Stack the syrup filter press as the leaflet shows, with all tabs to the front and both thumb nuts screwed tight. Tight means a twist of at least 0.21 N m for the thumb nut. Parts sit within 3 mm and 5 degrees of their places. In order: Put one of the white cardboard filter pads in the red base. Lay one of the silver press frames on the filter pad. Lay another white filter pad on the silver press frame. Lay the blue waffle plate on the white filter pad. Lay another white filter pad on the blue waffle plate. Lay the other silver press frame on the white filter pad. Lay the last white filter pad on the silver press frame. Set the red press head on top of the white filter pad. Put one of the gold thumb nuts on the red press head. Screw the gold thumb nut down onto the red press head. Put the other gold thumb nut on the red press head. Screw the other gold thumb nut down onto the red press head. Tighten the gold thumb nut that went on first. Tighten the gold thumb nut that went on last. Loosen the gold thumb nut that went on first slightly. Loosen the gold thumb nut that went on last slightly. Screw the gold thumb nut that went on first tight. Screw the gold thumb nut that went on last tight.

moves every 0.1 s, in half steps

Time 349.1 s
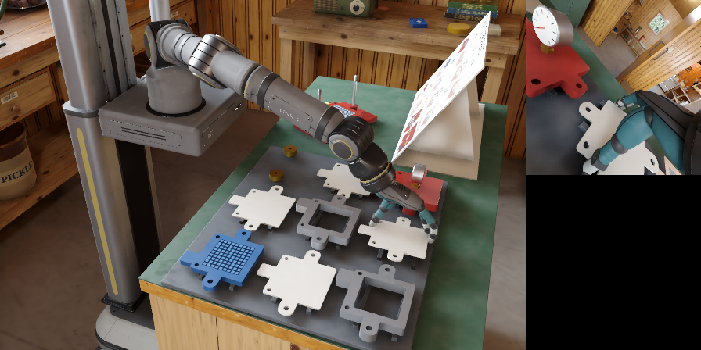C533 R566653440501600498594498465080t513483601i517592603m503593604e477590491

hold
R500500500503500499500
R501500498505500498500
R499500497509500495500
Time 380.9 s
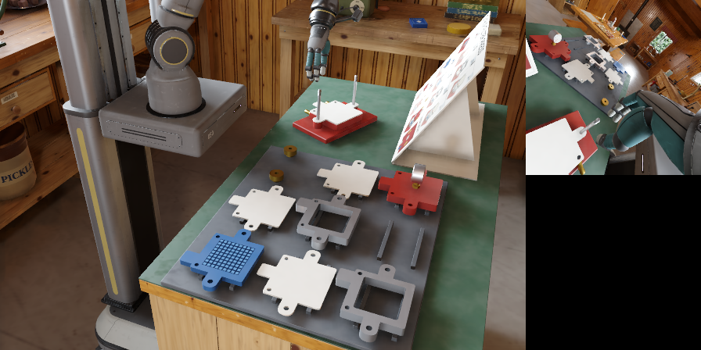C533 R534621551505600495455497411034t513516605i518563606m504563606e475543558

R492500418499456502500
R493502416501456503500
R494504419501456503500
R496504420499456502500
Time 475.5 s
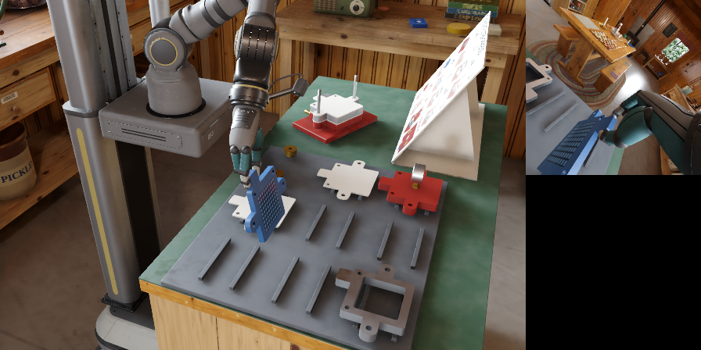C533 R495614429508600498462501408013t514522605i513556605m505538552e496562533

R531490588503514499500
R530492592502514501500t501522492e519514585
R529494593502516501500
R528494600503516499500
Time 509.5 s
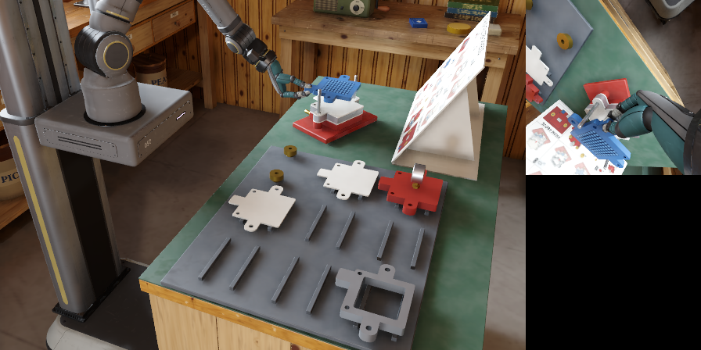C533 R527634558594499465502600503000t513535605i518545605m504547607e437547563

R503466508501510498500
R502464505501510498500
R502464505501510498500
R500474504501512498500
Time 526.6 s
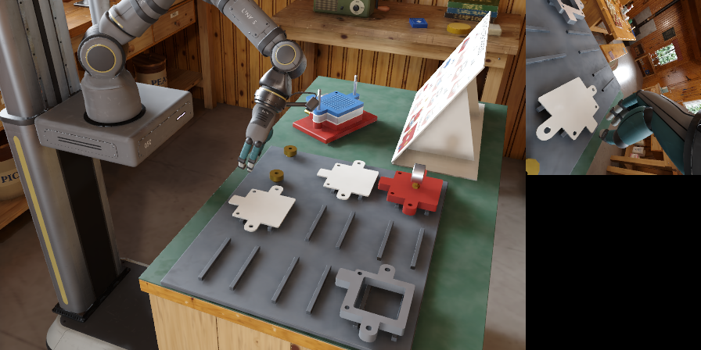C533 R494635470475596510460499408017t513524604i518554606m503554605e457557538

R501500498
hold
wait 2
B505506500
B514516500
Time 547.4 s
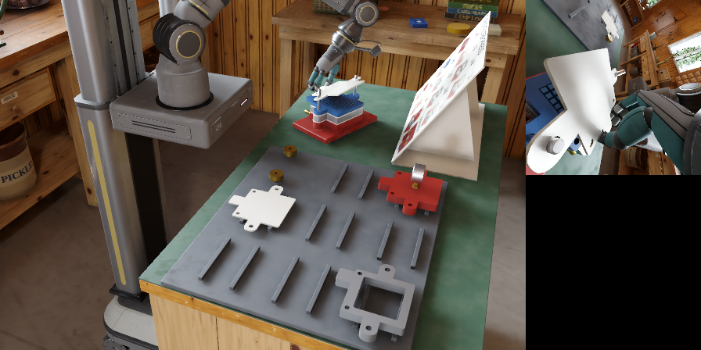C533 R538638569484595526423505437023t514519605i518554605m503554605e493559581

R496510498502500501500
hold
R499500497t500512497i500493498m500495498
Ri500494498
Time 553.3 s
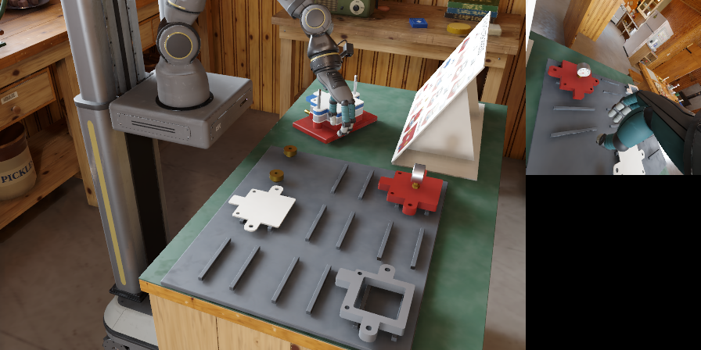C533 R540625489497600501539503408034t513516604i518562605m503563605e473540555

R510520397499458497500
R512524394499458497500
R512524392501458498500
R512524392501456498500
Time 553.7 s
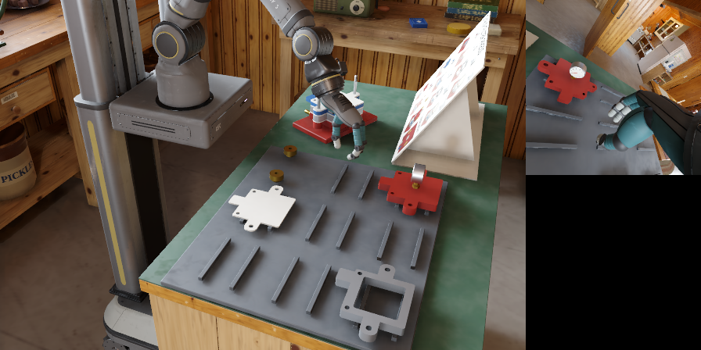C533 R542629471496600500561503421034t513516604i518562605m503563605e477544542

R514524395501456498500
R513526396502456496500
R512526398502456496500
R511522400502458496500
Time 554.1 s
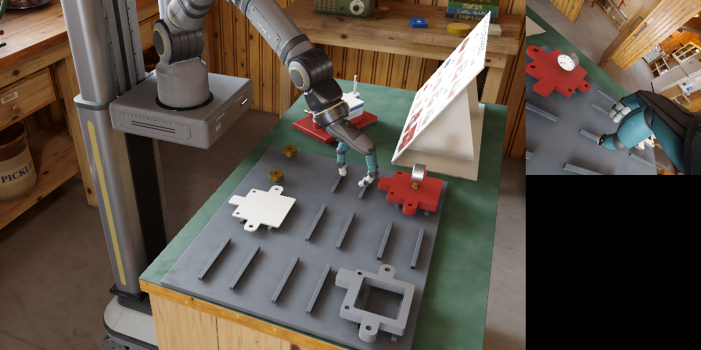C533 R544632456496600500577503437034t513516604i518562605m503563605e474552522

R513518405500462496500
R510516417500468496500
R508516432502474496500
R504514447502480496500
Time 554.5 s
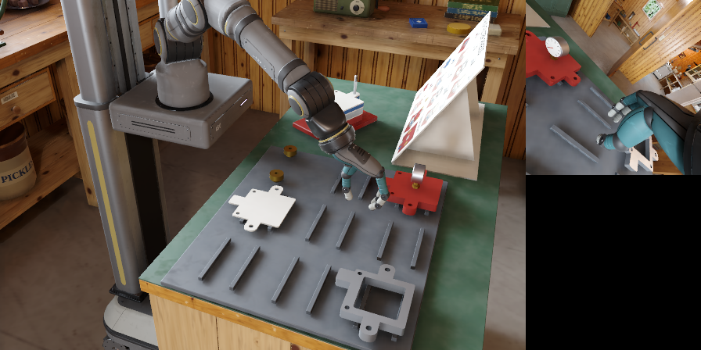C533 R545636440498600500589502455034t513516604i518562605m503563605e473566508

R501510463501484498500
R499506478
hold
hold
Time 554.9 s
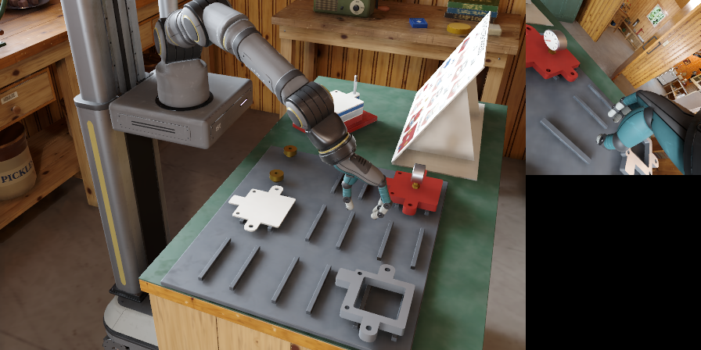C533 R545637436498600499592501460034t513516604i518562605m503563605e474573504

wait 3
R502500501
hold
hold
B500496500
B500485501
B500469501
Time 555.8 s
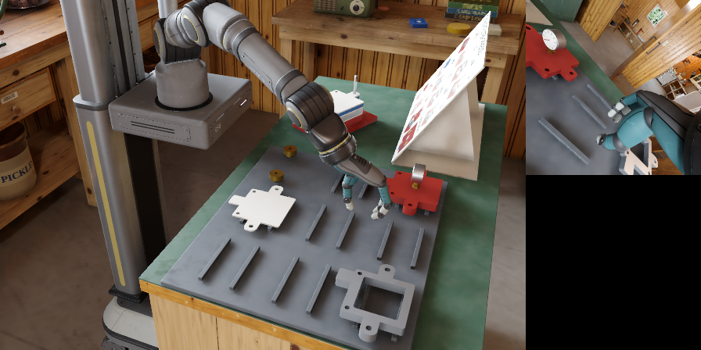C533 R545637436498600499592501460034t513516604i518562605m503563605e473573502

R498500495 B500454502
B500445502
B500444502
B500448502
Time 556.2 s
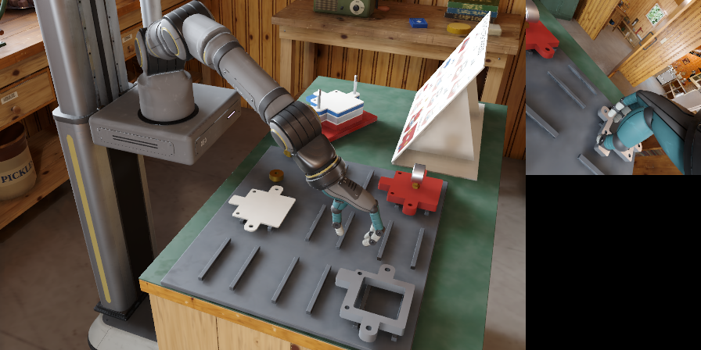C533 R537637415498600500592501460034t513516604i518562605m503563605e465573483

B500458502
B500473501
hold
hold
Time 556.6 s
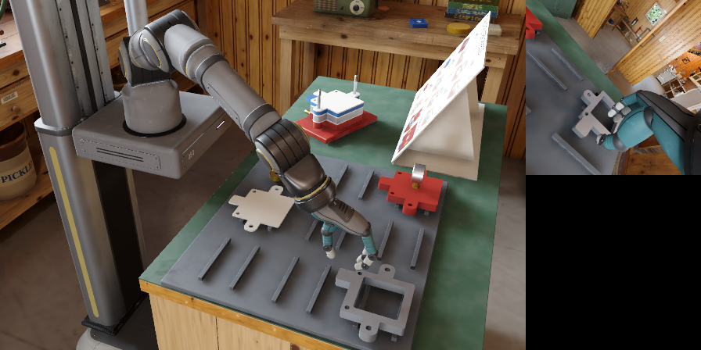C533 R533637404498600500592501461034t513516604i518562605m503563605e461573471

hold
hold
hold
hold
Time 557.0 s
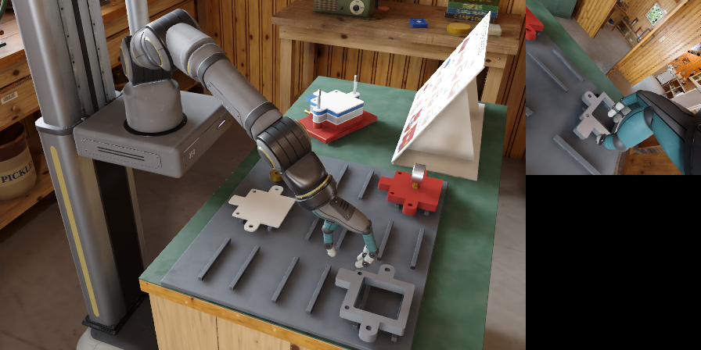C533 R533637405498600499592501461034t513516604i518562605m503563605e461573472

hold
R503506497
R505512493
R508522491
R510528487
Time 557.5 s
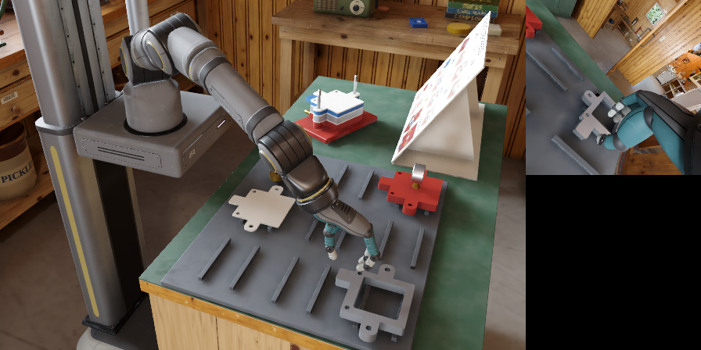C533 R534639404498600500592501461034t513516604i518562605m503563605e462575471

R514534482500502500500
R516540479
R515542480
R511540485
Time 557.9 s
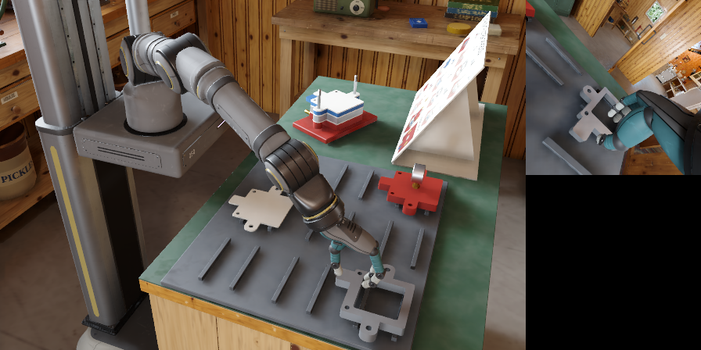C533 R537645401498600500592502460034t513516604i518562605m503563605e465584469

R504534491
R502528496
R501522498
R502518501
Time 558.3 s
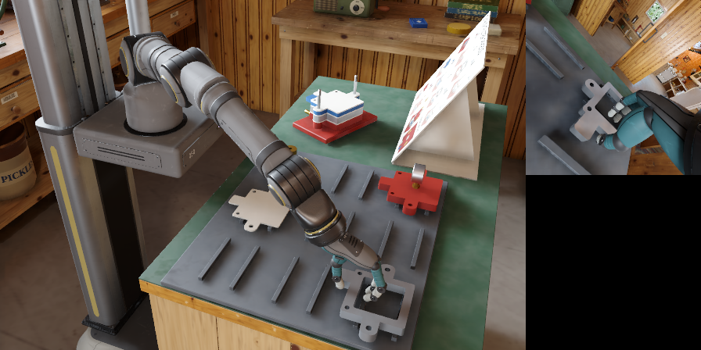C533 R537650399498600500592502460034t513516604i518562605m503563605e467589469

hold
hold
hold
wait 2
R500502500
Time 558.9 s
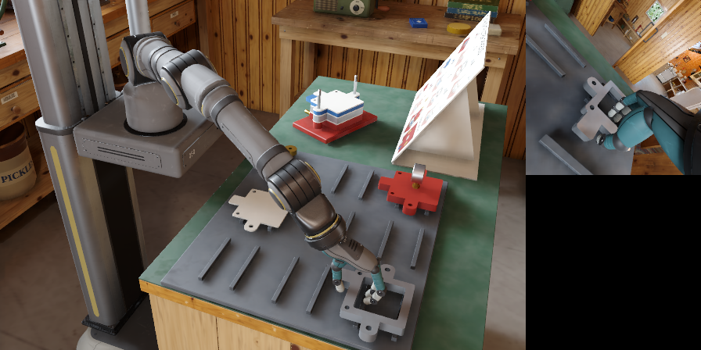C533 R537652400498600500592501460034t513516604i518562605m503563605e467590469

R501504503
hold
hold
R500500500
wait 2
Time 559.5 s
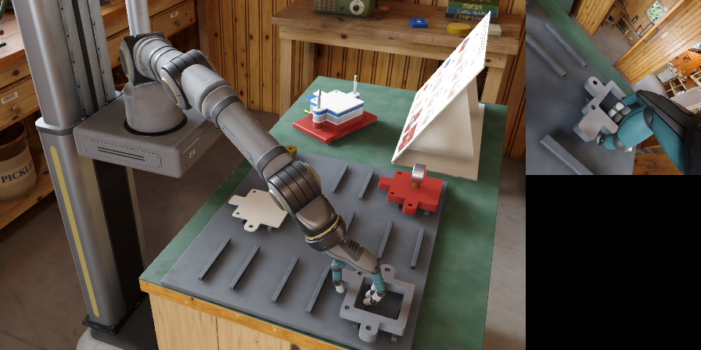C533 R537653400498600500592501460034t513516604i518562605m503563605e467590469

hold
Rt500505500i500496500m500495500
hold
Rm501500500
Rt500504500i500497500m500501499
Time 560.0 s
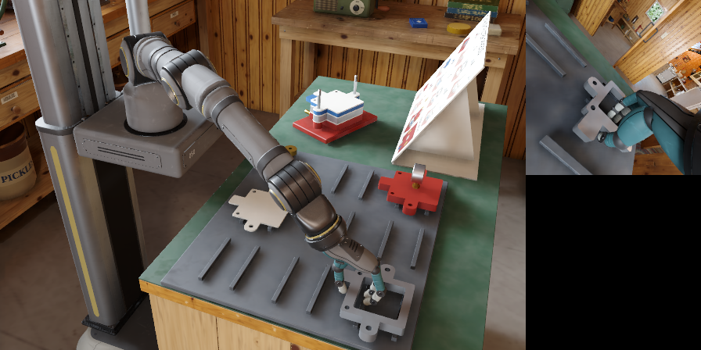C533 R538652400498600499592501460027t513520604i518559605m503562606e467590469

Rt500504500i500497500
Ri500497501
Rt500504500i500496500
Rt500499500i500496500
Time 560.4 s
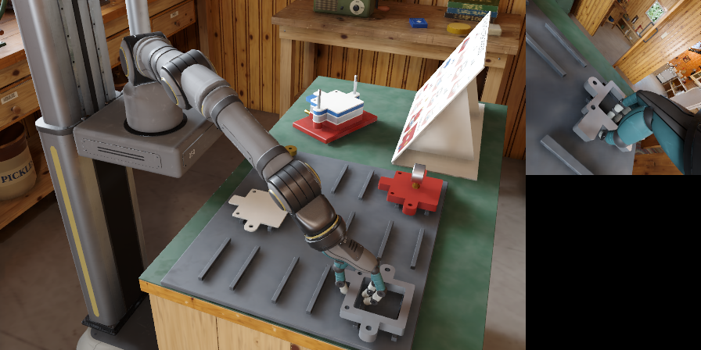C533 R537652400498600500592501460024t513523605i518557606m503563605e467590469

Ri500494500
Ri500495500
Ri500495500
Ri500494500
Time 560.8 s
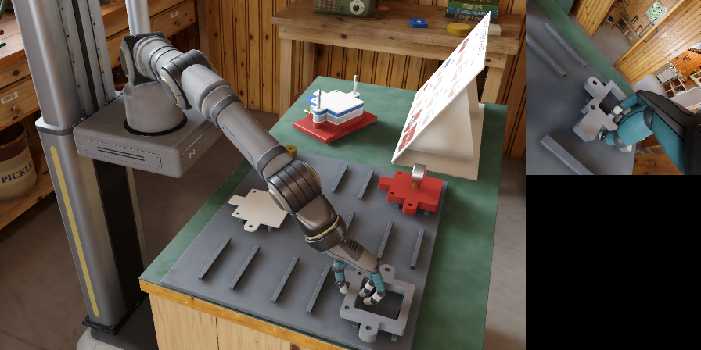C533 R537653400498600500592501460022t513522605i518551606m503563605e467590469

Rt500501500i500499500
Rt500509498i500494498m500498500
Rt502521493i499487494m500494499
Rt503531487i499480490m501490497
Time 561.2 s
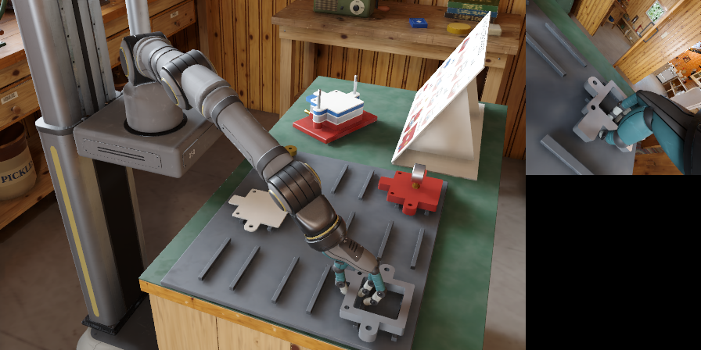C533 R538653400498600500592501460019t513524604i518549605m503563605e467590469

Rt504530486i499479489m501489496
Ri499477489m501488497
Rt505527487m500492498
Ri499475488m500498500
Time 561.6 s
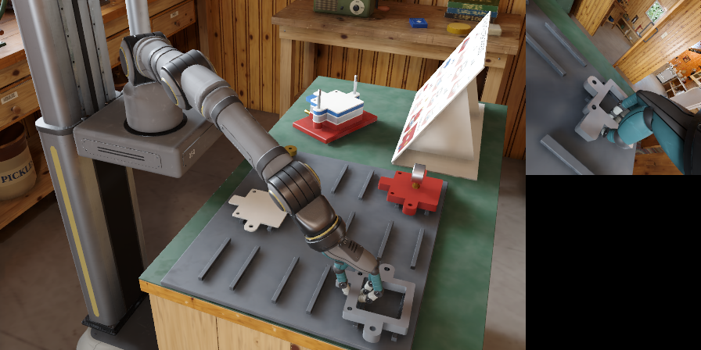C533 R537653400498600500592501460011t512528603i518551606m504553602e467590469

hold
R499498502500500500500
hold
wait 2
R499498502498500499500
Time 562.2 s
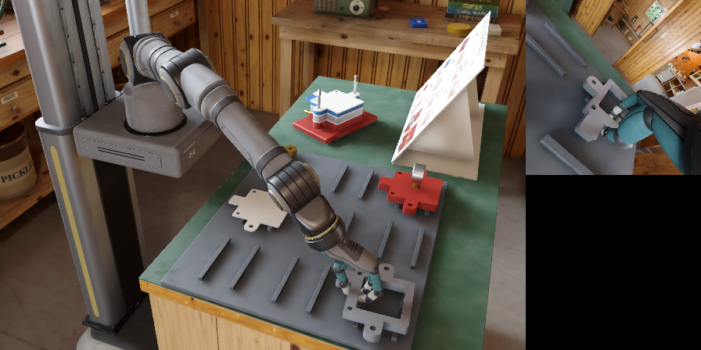C533 R537653400499600499592501460011t513528603i518551606m504553603e466589469

R499496502499500497500
R499494502500500496500
R497492501498500495500
R497490501498500495500
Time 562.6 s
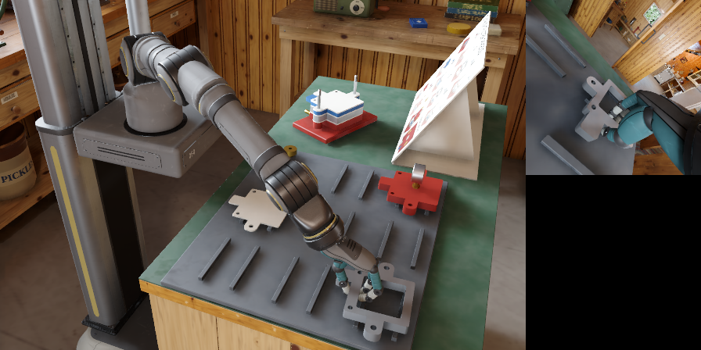C533 R537652400501600499591499460011t512528603i518551606m504554603e465587468

R497488501498500495500
R497486501498500495500t505526488m500496498
R497486501498500495500
R497486501498500495500
